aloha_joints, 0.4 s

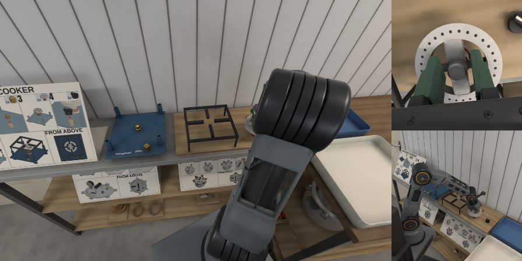R joints 53 12 115 21 36 -47, 367 -337 897, 36 -14 -92, -35 -94 0, 34. Torso joints 380. Base. Head -27 47. Camera 11 130 1408, 61 -31 -73, -45 -89 0
[0.916, 0.211, 1.999, 0.360, 0.621, -0.822, 0.36, 0.380, 0.000, 0.000, 0.000, -0.471, 0.819]

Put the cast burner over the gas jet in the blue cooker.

[0.915, 0.215, 2.002, 0.361, 0.615, -0.824, 0.00, 0.380, 0.000, 0.000, 0.000, -0.471, 0.819]
